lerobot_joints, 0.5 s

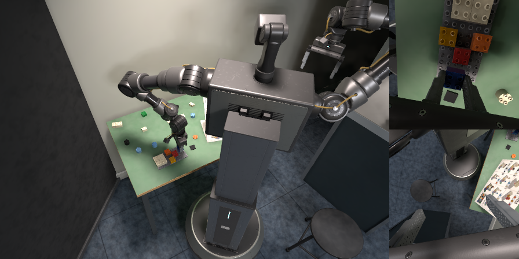R joints 144 42 -88 136 -72 66 -143, 265 -216 1378, -21 6 -98, 30 95 0, 110. L joints 29 67 -109 128 -21 -56 68, 125 354 809, 0 0 -100, 74 68 0, 30. Torso joints 879. Base. Camera -725 38 2022, 63 17 -76, 27 -96 1
{"right_j1.pos": 144.0, "right_j2.pos": 41.7, "right_j3.pos": -88.1, "right_j4.pos": 136.3, "right_j5.pos": -72.0, "right_j6.pos": 65.9, "right_j7.pos": -143.4, "right_grip.pos": 100, "left_j1.pos": 28.8, "left_j2.pos": 66.8, "left_j3.pos": -108.5, "left_j4.pos": 127.6, "left_j5.pos": -21.1, "left_j6.pos": -56.2, "left_j7.pos": 67.7, "left_grip.pos": 28, "t1.pos": 879.5, "forward.pos": 0.0, "left.pos": 0.0, "turn_left.pos": 0.0}

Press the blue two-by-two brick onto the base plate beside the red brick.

{"right_j1.pos": 143.9, "right_j2.pos": 41.8, "right_j3.pos": -88.1, "right_j4.pos": 136.3, "right_j5.pos": -72.0, "right_j6.pos": 65.9, "right_j7.pos": -143.5, "right_grip.pos": 100, "left_j1.pos": 27.0, "left_j2.pos": 59.9, "left_j3.pos": -110.1, "left_j4.pos": 122.8, "left_j5.pos": -17.9, "left_j6.pos": -58.4, "left_j7.pos": 71.1, "left_grip.pos": 0, "t1.pos": 879.6, "forward.pos": 0.0, "left.pos": 0.0, "turn_left.pos": 0.0}
